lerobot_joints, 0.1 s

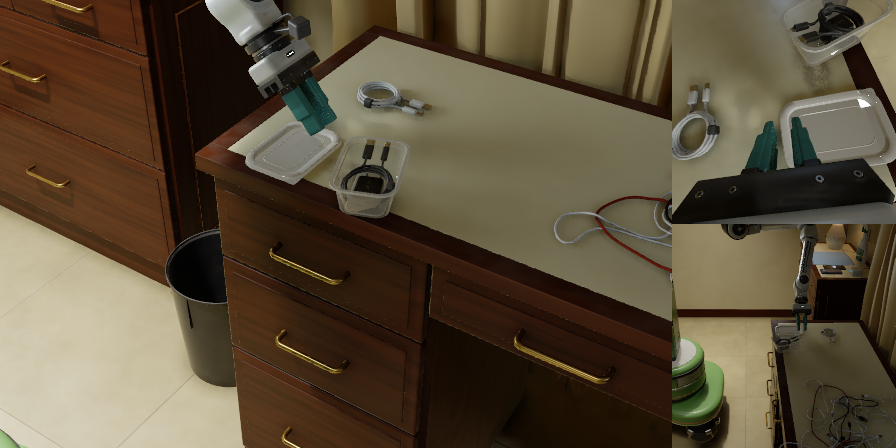R joints -20 97 142 119 11 -11 90, 660 -202 20, 0 -65 -76, -100 0 0, 23. Torso joints 429. Camera -319 -884 760, 65 44 -62, 55 -83 -1
{"j1.pos": -19.8, "j2.pos": 97.1, "j3.pos": 141.9, "j4.pos": 119.1, "j5.pos": 11.2, "j6.pos": -10.7, "j7.pos": 90.3, "grip.pos": 24, "t1.pos": 429.2}

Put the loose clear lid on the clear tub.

{"j1.pos": -19.7, "j2.pos": 97.0, "j3.pos": 142.0, "j4.pos": 119.0, "j5.pos": 11.2, "j6.pos": -11.0, "j7.pos": 90.3, "grip.pos": 0, "t1.pos": 429.0}
